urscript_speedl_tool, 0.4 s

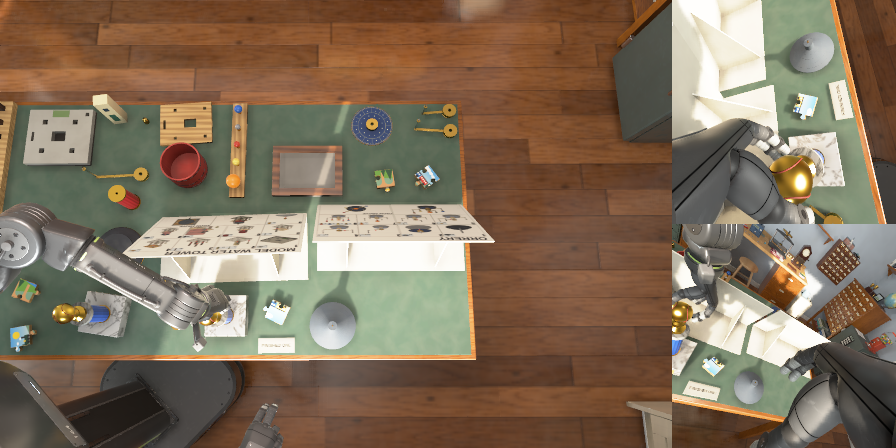R -145 918 -210, 0 100 0, 40 0 92, 72, tips 13 -4 105, 20 81 106, 6 82 105, -8 34 55, -18 33 50. L -302 1093 2, -44 85 -30, -70 -53 -47, 57, tips 12 -4 105, 20 -74 105, 6 -74 105, -8 -34 56, -18 -33 50. Base. Camera 2115, 0 98 20, 100 0 0

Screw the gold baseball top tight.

speedl(in_tool([0.000, 0.000, 0.000, 0.00, 0.00, 0.00]), a=5) # right
rq_move(27) # right
set_thumb([0.000, 0.000, 0.000]) # right
set_index([0.000, 0.000, 0.000]) # right
set_middle([0.000, 0.000, 0.000]) # right
set_ring([0.000, 0.000, 0.000]) # right
set_little([0.000, 0.000, 0.000]) # right
speedl(in_tool([-0.005, 0.001, 0.003, 0.02, 1.16, -1.85]), a=5) # left
rq_move(85) # left
set_thumb([0.000, -0.006, 0.000]) # left
set_index([0.000, 0.010, 0.000]) # left
set_middle([0.000, 0.008, 0.000]) # left
set_ring([0.000, 0.000, 0.000]) # left
set_little([0.000, 0.000, 0.000]) # left
set_base([0.000, 0.000, 0.000])
